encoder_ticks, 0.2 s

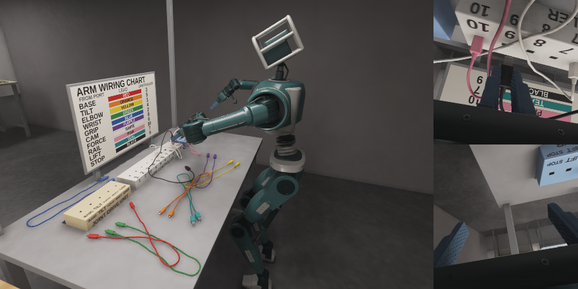R joints 51 84 -47 129 61 -67 48, 462 -345 207, 64 0 -77, 0 100 0, 110. L joints 73 34 -92 110 21 -75 88, 554 99 112, 78 -1 -62, 0 100 -2, 15. Torso joints 402. Base. Camera -38 1204 598, 27 -88 -39, -95 -31 3
2626,2999,1514,3510,2740,1286,2593,110,2884,2439,996,3303,2289,1190,3050,15,402,0,0,2048

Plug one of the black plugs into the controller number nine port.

2626,3000,1514,3510,2740,1287,2593,110,2884,2421,989,3288,2281,1188,3037,0,402,0,0,2048
